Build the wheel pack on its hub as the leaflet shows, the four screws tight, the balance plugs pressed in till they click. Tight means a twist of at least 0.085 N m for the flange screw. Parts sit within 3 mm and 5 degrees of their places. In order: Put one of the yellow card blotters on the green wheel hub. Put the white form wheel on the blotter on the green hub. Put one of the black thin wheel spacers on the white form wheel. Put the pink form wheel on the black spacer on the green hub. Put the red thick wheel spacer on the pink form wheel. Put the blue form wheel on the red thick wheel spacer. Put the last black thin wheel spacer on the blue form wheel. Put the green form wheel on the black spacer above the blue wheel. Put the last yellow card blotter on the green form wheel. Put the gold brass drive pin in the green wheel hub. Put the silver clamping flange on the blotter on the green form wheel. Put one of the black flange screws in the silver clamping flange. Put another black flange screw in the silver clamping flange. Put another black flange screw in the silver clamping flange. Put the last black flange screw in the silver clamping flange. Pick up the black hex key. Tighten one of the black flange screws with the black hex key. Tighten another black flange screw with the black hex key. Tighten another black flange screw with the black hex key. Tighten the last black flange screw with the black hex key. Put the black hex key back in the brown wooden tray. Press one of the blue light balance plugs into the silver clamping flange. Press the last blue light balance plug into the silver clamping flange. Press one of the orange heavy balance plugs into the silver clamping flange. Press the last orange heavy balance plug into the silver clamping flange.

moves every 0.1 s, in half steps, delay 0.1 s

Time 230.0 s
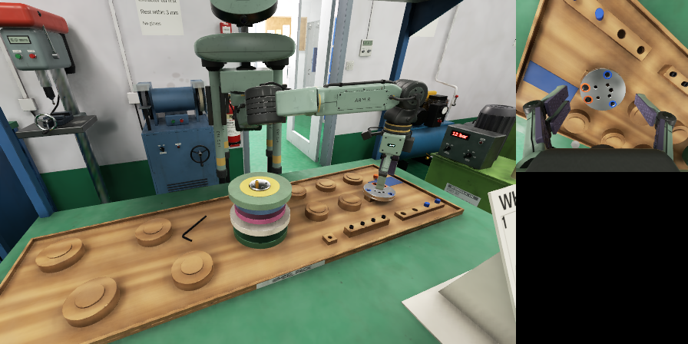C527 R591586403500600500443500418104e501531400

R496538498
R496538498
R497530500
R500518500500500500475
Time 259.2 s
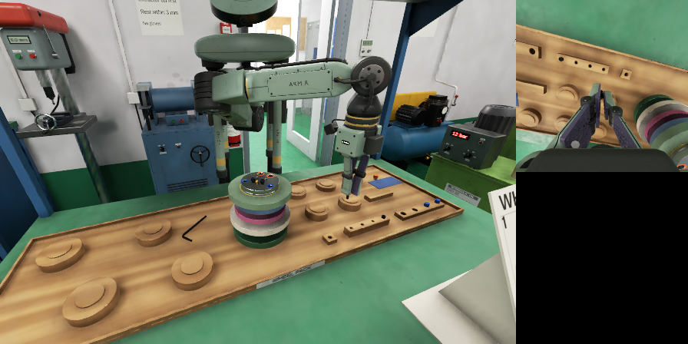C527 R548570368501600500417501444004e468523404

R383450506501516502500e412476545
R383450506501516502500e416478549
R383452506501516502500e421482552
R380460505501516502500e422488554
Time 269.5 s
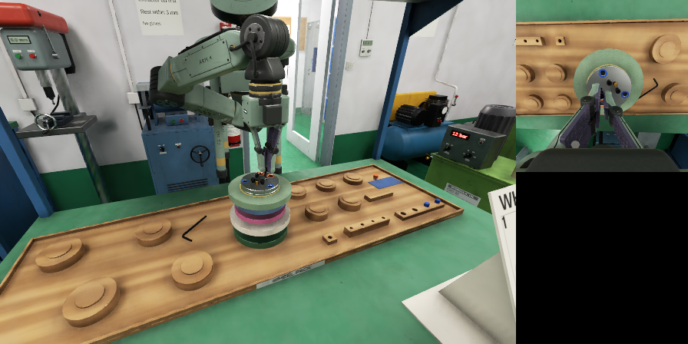C527 R501556368500600500406500465004e433521422

R502512499
R502510499
R500512500
R500510500
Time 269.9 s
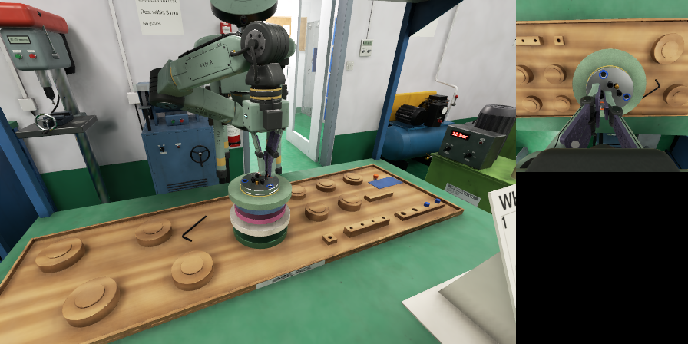C527 R501558368500600500406500465004e433523422

R500506500
hold
hold
hold
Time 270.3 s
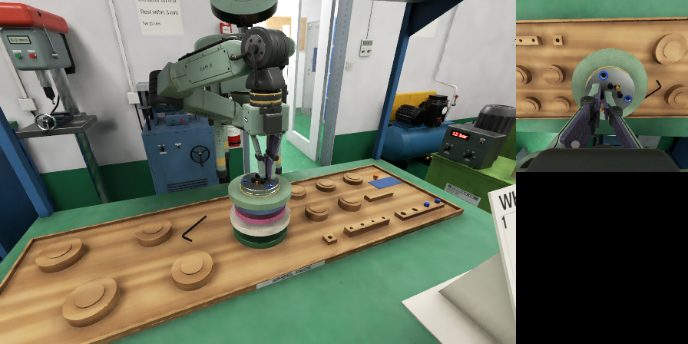C527 R501560368500600500406500465004e433524422

R500500500500500500510
hold
hold
hold
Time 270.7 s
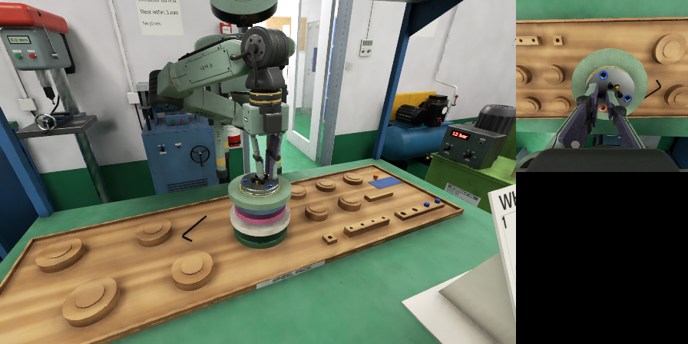C527 R501560368500600500406500465016e432523422

R500498500
R498492501500498500500
R493486501500488500500
R482482500500474500500
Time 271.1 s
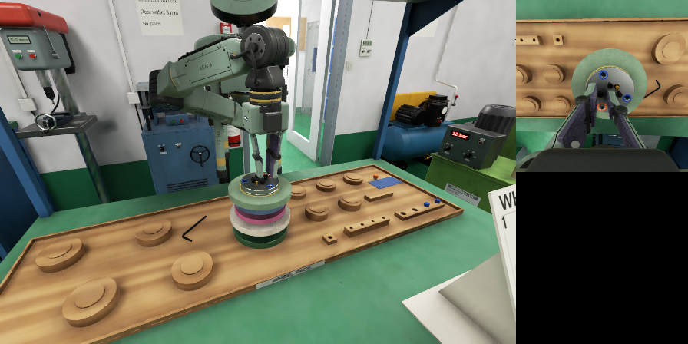C527 R501559368500600500407500464016e433523422

R467484499500458500505e485506510
R456492501500442500500e478512514
R449498502500428500500e472520516
R445504500498422501497e470506526
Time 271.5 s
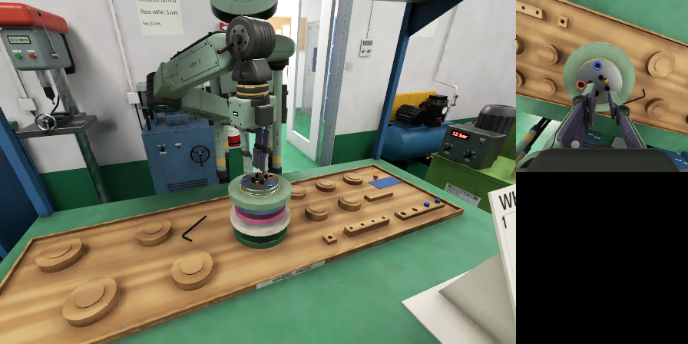C527 R493556369501600500425500434021e430525424

R442510500498422501500e470504529
R440516501501420502500e468502533
R439528503501418502500e466512532
R440538501500416500500e465512536
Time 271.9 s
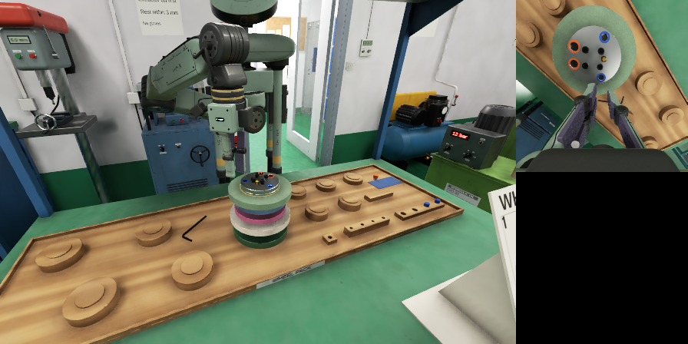C527 R482558369500600500467500406018e423527430

R442550500500416500500e465522533
R442558500500420500500e468518536
R440570501500418500500e466534532
R437574504498418501500e466530537
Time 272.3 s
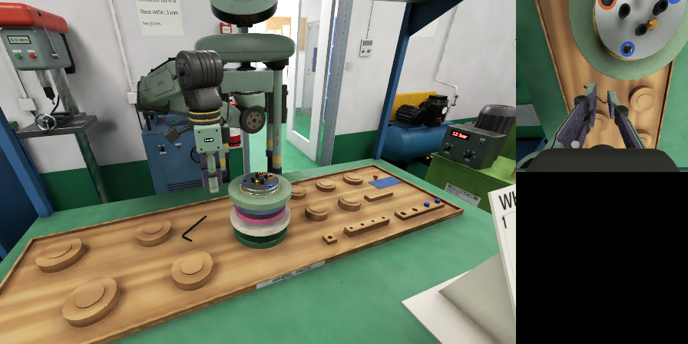C527 R468570369500600500534500406018e415531437

R440574504498420501500e469528537
R447566503500428500500e475534527
R459552501500440500500e479538521
R469538501500458500500
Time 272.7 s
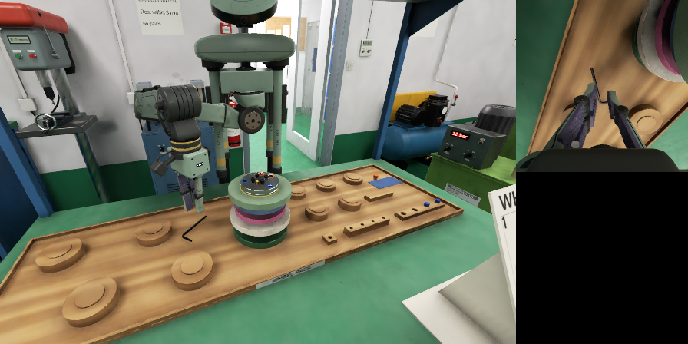C527 R456585369500600500578500438018e409538444

R483520502498476501500
R493508501
R498502501500498500500
hold
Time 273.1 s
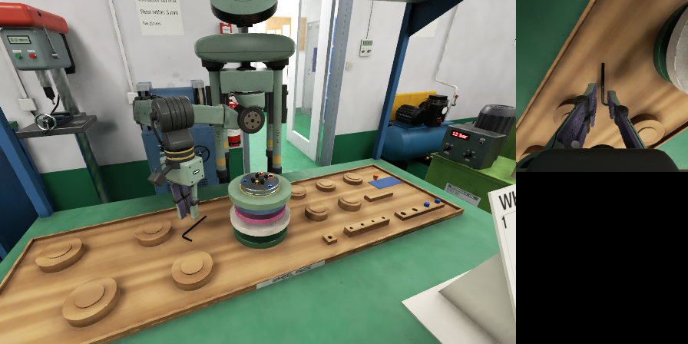C527 R453589370500600500587500451018e407542447

hold
R503514500
R506530500501500502500
R506540500
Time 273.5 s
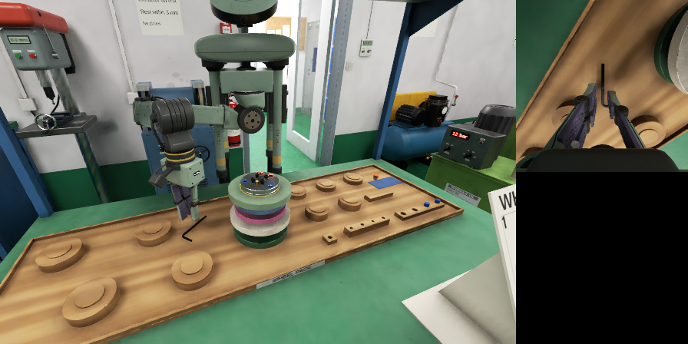C527 R453591370500600500587500451018e407543447

R504538499
R502528499
R500518500
Re498496504
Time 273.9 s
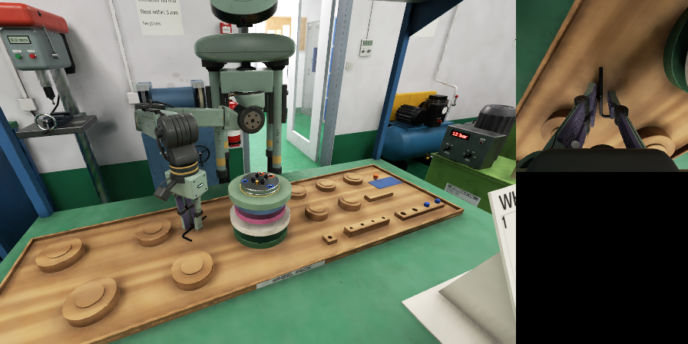C527 R454598370500600500587500451018e406547446

R498504501500500500491
R498504501500500500491
R500504500500500500491
R500504500500500500485
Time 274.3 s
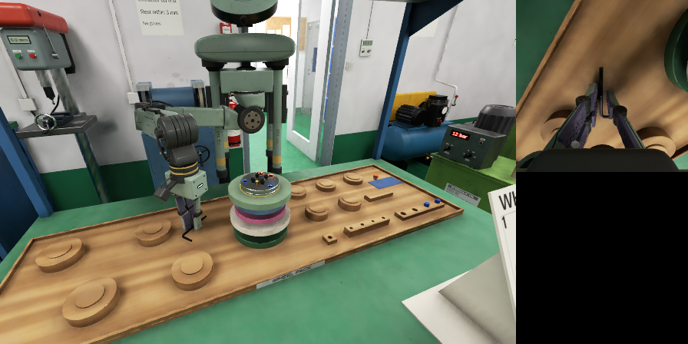C527 R454598370500600500587500451011e406547446

hold
hold
hold
hold
